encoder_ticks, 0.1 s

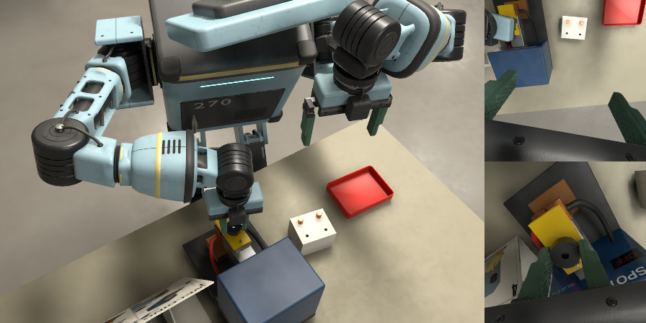R joints 130 24 -99 108 -78 83 -98, 437 -63 174, 0 0 -100, 1 100 0, 32. L joints 151 22 -84 76 -59 116 -117, 460 117 466, 0 0 -100, 0 100 0, 110. Torso joints 421. Base. Camera 966 -173 1091, -60 14 -79, 21 98 2
3529,2324,920,3275,1166,2995,934,32,3771,2294,1096,2910,1373,3364,721,110,421,0,0,2048

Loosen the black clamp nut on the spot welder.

3503,2328,940,3275,1150,3013,647,22,3765,2296,1094,2916,1373,3359,722,110,425,0,0,2048
